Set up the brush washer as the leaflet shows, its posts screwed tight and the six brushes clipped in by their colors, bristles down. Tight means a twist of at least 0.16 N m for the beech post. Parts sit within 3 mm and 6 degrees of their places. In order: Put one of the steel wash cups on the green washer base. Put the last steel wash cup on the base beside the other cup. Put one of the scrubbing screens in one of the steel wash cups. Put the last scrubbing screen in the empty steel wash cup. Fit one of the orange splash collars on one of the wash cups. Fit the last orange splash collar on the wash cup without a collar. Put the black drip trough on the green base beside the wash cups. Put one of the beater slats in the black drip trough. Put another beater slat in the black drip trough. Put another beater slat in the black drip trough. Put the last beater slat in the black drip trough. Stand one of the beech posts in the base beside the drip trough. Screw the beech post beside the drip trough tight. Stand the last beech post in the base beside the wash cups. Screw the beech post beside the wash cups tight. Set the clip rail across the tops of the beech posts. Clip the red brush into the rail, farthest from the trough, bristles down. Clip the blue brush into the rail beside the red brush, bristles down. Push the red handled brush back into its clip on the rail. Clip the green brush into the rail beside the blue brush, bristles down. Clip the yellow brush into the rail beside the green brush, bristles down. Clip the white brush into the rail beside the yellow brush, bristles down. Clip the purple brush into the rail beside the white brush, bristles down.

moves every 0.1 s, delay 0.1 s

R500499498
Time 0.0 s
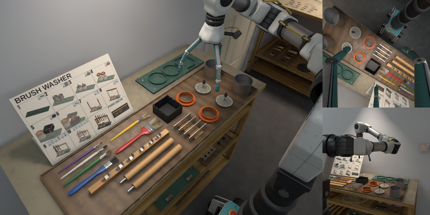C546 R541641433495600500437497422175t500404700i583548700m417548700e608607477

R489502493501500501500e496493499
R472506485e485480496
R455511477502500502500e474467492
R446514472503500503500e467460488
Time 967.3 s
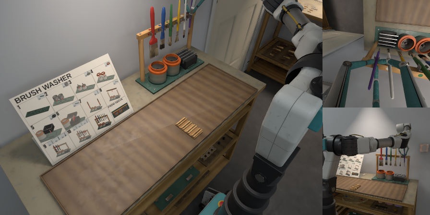C546 R538637558487594531408500460012t500486700i510506699m489506699e617596489

Ri502501500
Rt500497500i503502500m498502500
Rm498502500
Rt500498500
hold
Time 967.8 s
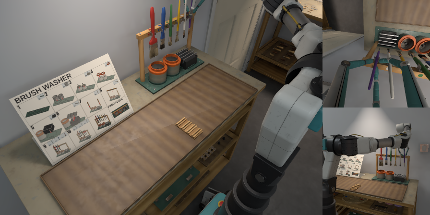C546 R538637558487594531408500460023t500481700i515509699m485509700e617596489

Rt500498500i502501500m498501500
Rm498501500
Ri502501500
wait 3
R500498498501496499500t500497500i503502500m497502500
R500496499502490497500
R501495500502484495500t500495500i504502500m496502500
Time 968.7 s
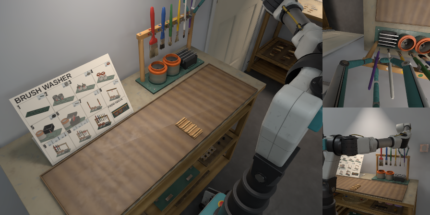C546 R538637558487594531409501459029t500479700i518510699m482510699e617596489

R502495502502480494500t500495500i504502500m495503500
R502496504502479494500i504502500
R502497505502479494500t500493500i506504500m493504500
R501498506502480494500t500497500i503502500m498501500
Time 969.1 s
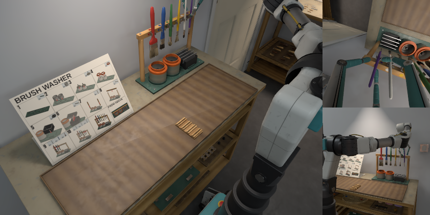C546 R538636559486594531418507443041t500473700i523513700m476514700e617595489

R500498506502480494500t500493500i506504500m494503500
R498499506502480493500t500498500i502501500m498501500
R497500505502481494500t500493500i506504500m493504500
R495501504502482494500t500491500i508504500m492505500
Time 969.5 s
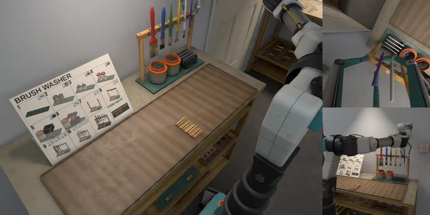C546 R537636561486595529434513426055t500466700i529517700m471517700e616594489

R495501504502484495500t500497500i503501500m498501500
R495501502502485495500t500496500i505502500m496502500
R495501501502486496500t500495500i505503500m495503500
R494502499502486496500t500496500i504503500m496502500
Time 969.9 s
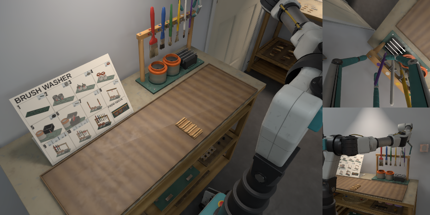C546 R536637562486595528450518415066t500460700i535520700m466520700e613594489

R494502499502487496500t500495500i505503500m495503500
R494503499502487496500i503502500
R495503499501490497500
R496503499501493498500
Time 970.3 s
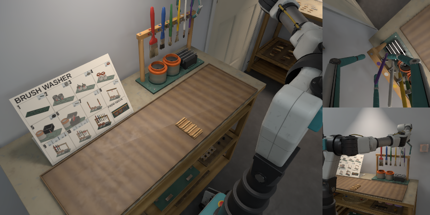C546 R534638563486595528464522409081t500453700i541523700m460523700e612594489

R498502498
hold
hold
hold
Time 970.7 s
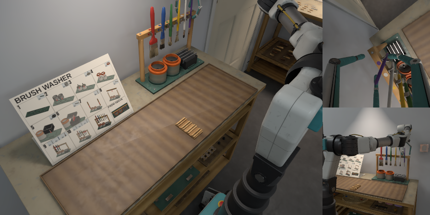C546 R533639563486595528470523407082t500453700i541524700m459524700e611594489

R500499499
R498500499
R497501500
hold
R497500499
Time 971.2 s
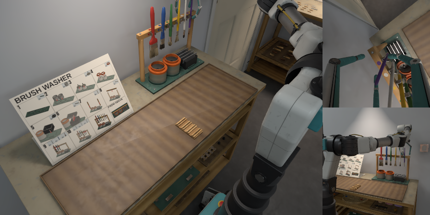C546 R532640563486595528470523407082t500453700i541524700m459524700e610594489

R498499499
hold
R499499498
hold
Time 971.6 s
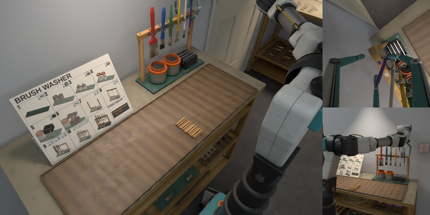C546 R531640563486595528470523407082t500453700i541524700m459524700e609594488

hold
hold
hold
hold
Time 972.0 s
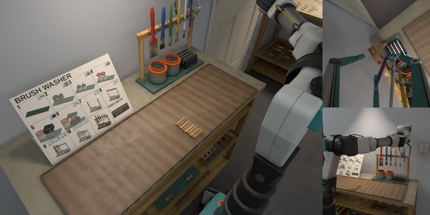C546 R531640563486595528470523407082t500453700i541524700m459524700e609594488

R499499499
hold
hold
hold
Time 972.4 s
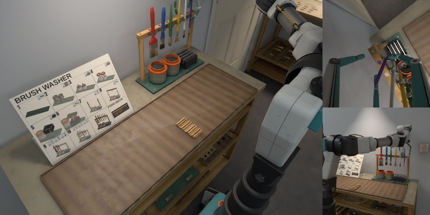C546 R531640563486595528470523407082t500453700i541524700m459524700e609594488

hold
hold
R500499499
hold
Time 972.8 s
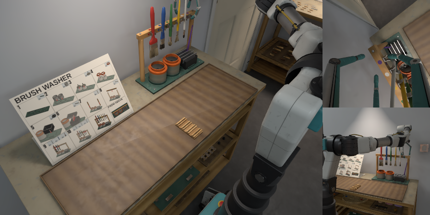C546 R531640563486595528470523407082t500453700i541524700m459524700e609594488

hold
hold
hold
hold
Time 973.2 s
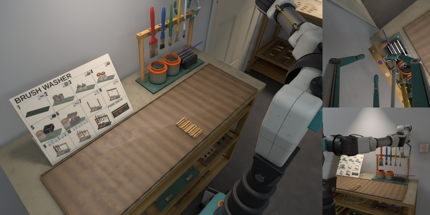C546 R531641564486595528470523407082t500453700i541524700m459524700e609594488

hold
hold
hold
hold
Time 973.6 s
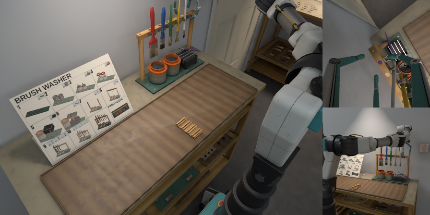C546 R531641564486595528470523407082t500453700i541524700m459524700e609594488

hold
hold
hold
hold
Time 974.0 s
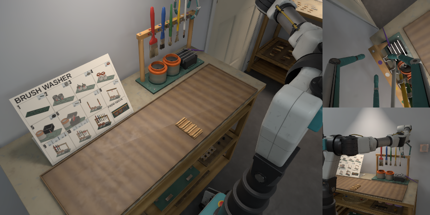C546 R531641564486595528470523407082t500453700i541524700m459524700e609594488

hold
hold
hold
hold
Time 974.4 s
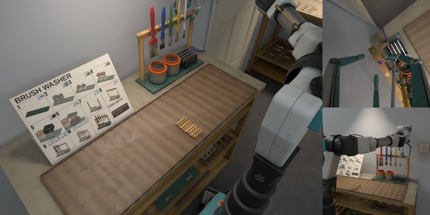C546 R531641564486595528470523407082t500453700i541524700m459524700e609594488

hold
hold
R502495495
R505492493i499500500m501500500
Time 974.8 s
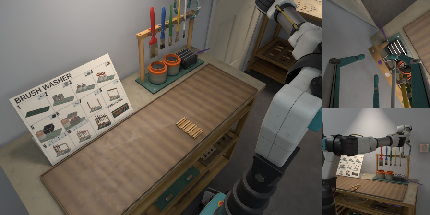C546 R531641564486595528470523407082t500453700i541524700m459524700e609594488

R510487494500501500500t500505499i494496499m506496499
R514484497500504501500t500502500i498499500m502499500
R518481503499508502500t500505499i494497499m506497499
R522481507499512504500t500513498i484491498m516491498
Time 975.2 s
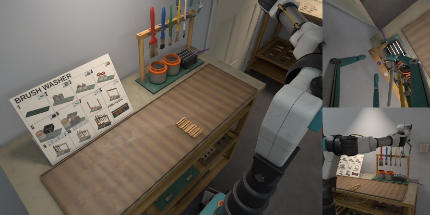C546 R534637563486595528468523408075t500455699i538522699m462522699e611593489

R528482510498515505500t500505500i496498500m503498500
R533486511498518506500t500508499i492495499m508495499
R539490508498521507500t500500501i503502501m497502501
R543494503498523507500t500501501i499499501m501499501
